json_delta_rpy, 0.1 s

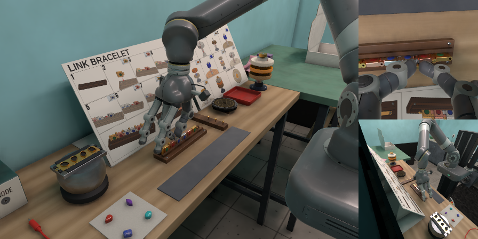R 506 75 63, 1 10 -99, 9 99 10, 2, tips 0 -15 175, 30 94 177, 0 10 178, -30 95 176. Camera 79 600 473, 54 -69 -48, -79 -61 0

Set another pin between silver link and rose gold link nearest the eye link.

{"arm": {"position": {"x": 0.0, "y": 0.0, "z": -0.5}, "grip": 0.00, "thumb": {"thumb_x": 0.0, "thumb_y": -3.3, "thumb_z": 1.5}, "middle": {"middle_x": 0.0, "middle_y": 5.4, "middle_z": 2.4}}}
